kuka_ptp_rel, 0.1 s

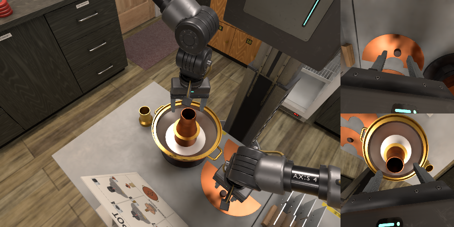R joints 101 4 -116 115 -63 0 -32, 407 -51 257, 0 0 -100, 77 -63 0, 84. L joints 69 27 -109 94 -63 -20 -20, 450 204 66, 0 0 -100, 9 -100 0, 54. Torso joints 864. Base. Camera 732 226 809, -39 -44 -81, -75 66 1

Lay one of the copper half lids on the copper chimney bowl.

R: PTP_REL {A1 -0.05, A2 2.56, A3 -0.93, A4 1.37, A5 0.24, A6 -1.07, A7 -3.44}
L: PTP_REL {A1 -0.05, A2 -0.03, A3 0.00, A4 0.16, A5 -0.03, A6 -0.14, A7 0.18}
